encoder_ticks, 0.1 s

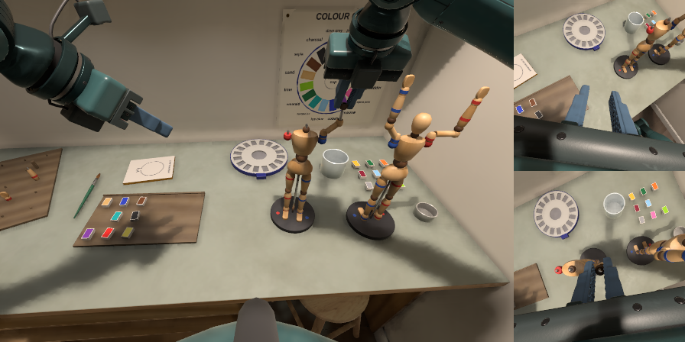R joints 100 37 -74 98 78 -101 65, 529 -168 359, 42 -5 -91, -12 -99 0, 14. L joints 77 56 -46 124 85 -85 24, 446 165 356, 49 -41 -77, -64 -77 0, 30. Torso joints 411. Base. Head 0 41. Camera 113 0 547, 75 0 -66, 0 -100 0
3191,2472,1205,3167,2936,900,2784,14,2919,2688,1525,3460,3014,1077,2324,30,411,0,0,2048,2047,2517

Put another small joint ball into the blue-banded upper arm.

3188,2472,1204,3166,2934,902,2784,0,2919,2688,1525,3460,3014,1077,2324,30,411,0,0,2048,2047,2517
